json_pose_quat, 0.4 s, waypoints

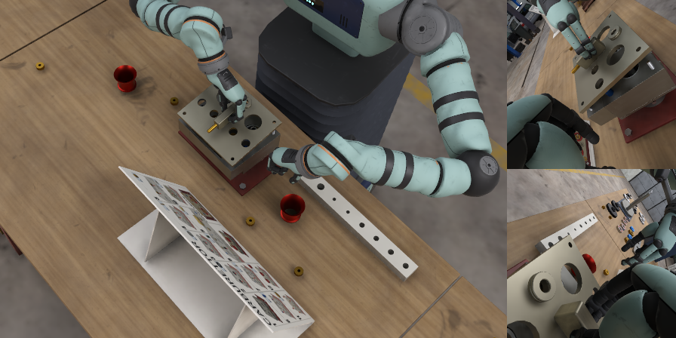R 409 -14 959, 12 0 -99, 10 99 2, 12, tips 11 26 104, 16 51 105, 4 51 105. L 451 172 959, 0 0 -100, -20 98 0, 17, tips 13 -19 104, 13 -60 106, 5 -37 62. Base. Camera 1057 512 2143, -42 -29 -86, -65 76 6
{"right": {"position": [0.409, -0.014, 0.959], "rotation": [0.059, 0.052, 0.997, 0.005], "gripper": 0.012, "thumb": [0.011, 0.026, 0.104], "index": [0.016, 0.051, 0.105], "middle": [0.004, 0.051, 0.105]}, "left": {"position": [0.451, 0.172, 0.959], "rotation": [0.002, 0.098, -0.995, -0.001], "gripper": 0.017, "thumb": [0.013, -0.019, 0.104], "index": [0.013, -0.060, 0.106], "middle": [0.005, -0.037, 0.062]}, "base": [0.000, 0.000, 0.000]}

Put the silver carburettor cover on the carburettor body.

{"right": {"rotation": [0.073, 0.046, 0.996, 0.002], "gripper": 0.000, "thumb": [0.014, 0.051, 0.093], "index": [0.017, 0.032, 0.097], "middle": [0.004, 0.044, 0.101]}, "left": {"position": [0.451, 0.172, 0.960], "middle": [0.005, -0.037, 0.061]}}
